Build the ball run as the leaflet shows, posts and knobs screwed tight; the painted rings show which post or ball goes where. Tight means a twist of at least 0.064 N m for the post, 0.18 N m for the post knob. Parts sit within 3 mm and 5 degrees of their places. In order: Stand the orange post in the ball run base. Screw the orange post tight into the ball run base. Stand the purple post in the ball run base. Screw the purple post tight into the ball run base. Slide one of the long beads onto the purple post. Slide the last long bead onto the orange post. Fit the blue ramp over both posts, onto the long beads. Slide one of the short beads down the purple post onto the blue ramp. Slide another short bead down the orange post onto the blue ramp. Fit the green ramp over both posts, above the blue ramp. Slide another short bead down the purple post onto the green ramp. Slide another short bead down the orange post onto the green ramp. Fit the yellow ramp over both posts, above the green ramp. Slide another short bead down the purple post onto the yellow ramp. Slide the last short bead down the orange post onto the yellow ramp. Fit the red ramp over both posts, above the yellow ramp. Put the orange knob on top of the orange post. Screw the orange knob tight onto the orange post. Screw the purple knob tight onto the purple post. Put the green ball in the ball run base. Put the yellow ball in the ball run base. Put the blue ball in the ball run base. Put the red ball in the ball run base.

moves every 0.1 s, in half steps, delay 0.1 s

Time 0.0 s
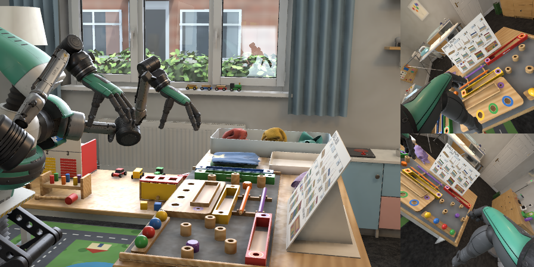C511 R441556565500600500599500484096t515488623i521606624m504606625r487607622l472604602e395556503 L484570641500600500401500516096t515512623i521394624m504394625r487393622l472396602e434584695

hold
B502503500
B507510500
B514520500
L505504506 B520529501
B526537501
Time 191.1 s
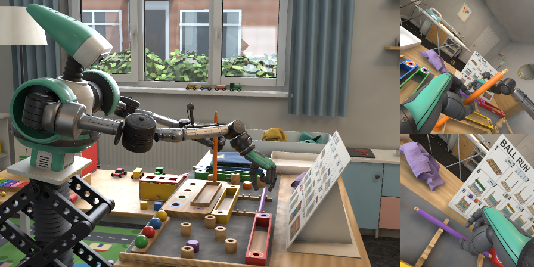C511 R556621638500600500598500481017t515524624i515569625m506543574r490540566l479539560e457569604 L517593683508518402400500491011t515471624i515435625m506457574r490460566l479461559e423576779

Li499498500
hold
hold
hold
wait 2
L501506506
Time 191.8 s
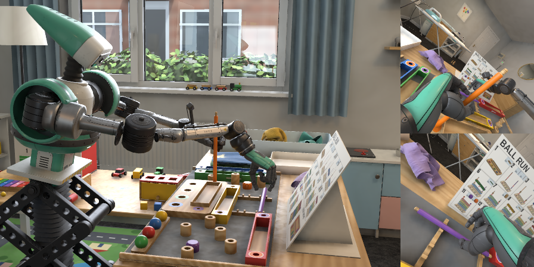C511 R556621638500600500598500481017t515524624i515569625m506543574r490540566l479539560e457569604 L517593683508518402400500491014t515474625i515433625m507457574r490460566l479461560e423576779

hold
hold
hold
Lt500494500i500504500
hold
Lt500494500i501504500
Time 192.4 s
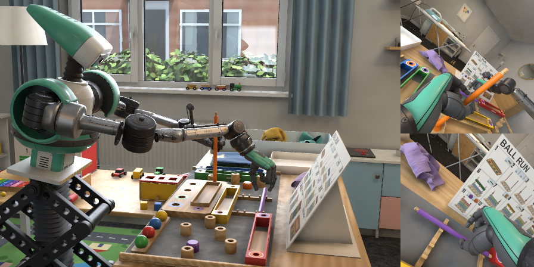C511 R556621638500600500598500481017t515524624i515569625m506543574r490540566l479539560e457569604 L517593683508518402400500491009t515470625i515436625m507457574r490460566l479461560e422576779

Lt500495500i501504500
Lt500497500i501504500
Lt500500499i500504500
Li500504500
Li500504500
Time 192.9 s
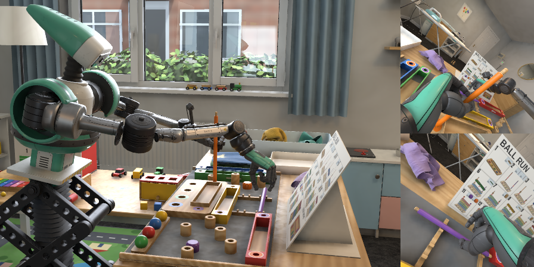C511 R556621638500600500598500481017t515524624i515569625m506543574r490540566l479539560e457569604 L517593683508518402400500491004t515468624i516441625m507457574r490460566l479461560e422576779

Li501505500
Lt501492498i501507498m500500499r500500499l500500499
Lt501483495i502514494m500500497r500500497l501500497
Lt502476492i503520490
Lt502478492m500500497r500500497l501499497
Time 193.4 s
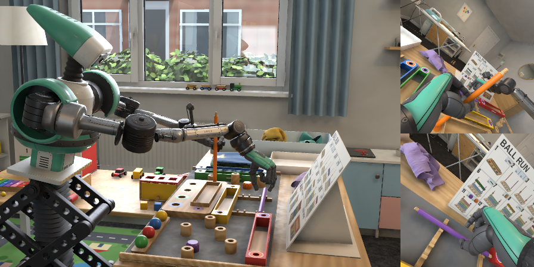C511 R556621637500600500598500481017t515524624i515569625m506543574r490540566l479539560e457569604 L517593683508518402400499491001t516466624i520444625m507457572r490460564l479461558e422576779

L502502504t502478492i500521490m500500497r500500497l501500497
Lm500500497r500500497l500500498
L502502507498500499500t504481492i494518491m500500497r500500497l500500498
hold
Lt505483493i500517492m500500497r500499497l500499498
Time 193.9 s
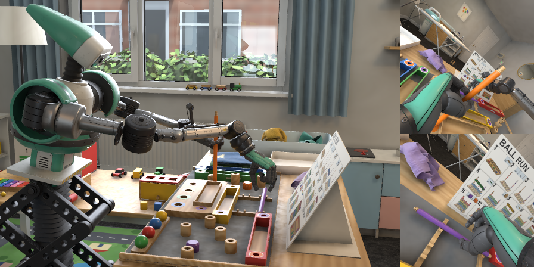C511 R556621637500600501598500481017t515524624i515569625m506543574r490540566l479539560e457569604 L517593682508517402400500492000t515461622i519447624m507456568r490460560l479460554e423576779

hold
L503506512500502500500m500500497l500499498
L504504511500506500500
L504504511500508500500t504483494i500518492m500499498r499499499l500499499
L504504511500508500500
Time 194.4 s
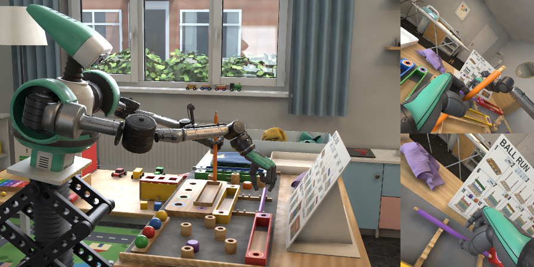C511 R556621637500600501598500481017t515524624i515569625m506543574r490540566l479539560e457569604 L516593682504518402400500496000t516461623i519447624m507456564r490459557l478459552e423578778

L504504511500508500500
L504504511500510500500r500498499
L504506511499510502500
L507506510499508502500
L506504512500508500500e502508494
